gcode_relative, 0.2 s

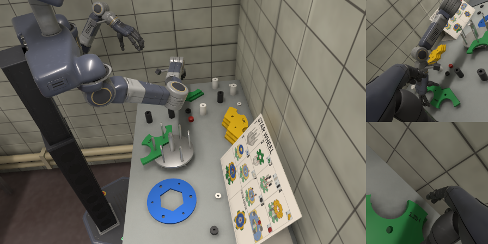R 560 103 72, 9 -4 -99, 40 92 0, 96, tips 15 -12 123, 24 105 124, 7 106 126, -10 40 66, -21 38 60. L 372 226 313, 10 -18 -98, -46 86 -21, 96, tips 15 12 123, 21 -106 124, 4 -106 125, -13 -107 122, -28 -104 102. Base. Camera -30 -1004 974, 34 64 -69, 84 -53 -7

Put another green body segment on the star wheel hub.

T1 G91 G1 X-0.8 Y-1.2 Z-18.9
